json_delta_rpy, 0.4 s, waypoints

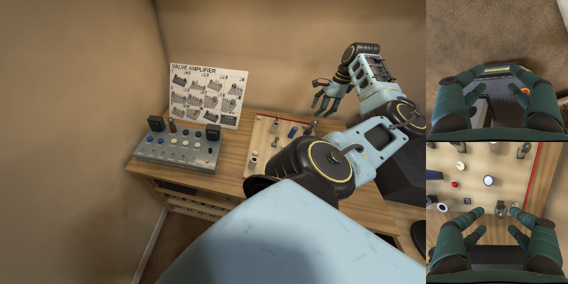R 105 -764 1003, 1 2 -100, 50 -87 -1, 40, tips 19 -28 131, 19 28 131, -19 28 131, -19 -28 131. L 50 315 418, -10 0 -100, 98 -17 -10, 40, tips 19 28 131, 19 -28 131, -19 -28 131, -19 27 131. Base. Head -47 50. Camera 102 -58 1399, 44 -47 -77, -73 -68 0

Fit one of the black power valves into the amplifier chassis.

{"right": {"position": {"x": -34.2, "y": -30.1, "z": -21.7}, "rotation": {"roll": -0.9, "pitch": 0.4, "yaw": -5.5}, "thumb": {"thumb_x": 0.0, "thumb_y": -0.1, "thumb_z": 0.0}, "index": {"index_x": 0.0, "index_y": 0.1, "index_z": -0.1}, "middle": {"middle_x": 0.0, "middle_y": -0.4, "middle_z": -0.2}, "ring": {"ring_x": 0.0, "ring_y": -0.3, "ring_z": -0.3}}, "left": {"position": {"x": 0.3, "y": 0.2, "z": -0.1}, "rotation": {"roll": -0.1, "pitch": 0.1, "yaw": 0.0}, "thumb": {"thumb_x": 0.0, "thumb_y": 0.1, "thumb_z": 0.0}, "index": {"index_x": 0.0, "index_y": 0.4, "index_z": 0.3}, "middle": {"middle_x": 0.0, "middle_y": -0.5, "middle_z": 0.3}, "ring": {"ring_x": 0.0, "ring_y": 0.6, "ring_z": 0.2}}}
